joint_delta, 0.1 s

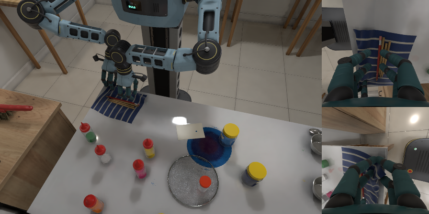R joints 79 40 -125 140 -151 87 115, 310 -141 25, 42 -10 -90, -91 0 -42, 0, tips 19 -3 132, 19 8 133, -19 3 132, -19 -11 134. L joints 67 17 -92 107 -118 89 91, 358 -15 49, 7 0 -100, 100 0 7, 18, tips 19 17 131, 19 -17 131, -19 -17 131, -19 17 131. Torso joints 668. Base. Camera 867 312 735, -56 -20 -80, -29 96 -4

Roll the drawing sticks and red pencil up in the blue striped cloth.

R500500500500500500500500t500511494i500483492m500484491r500520491 L507465524391547487422499t500500500i500500500m500500500r500500500 B500500500
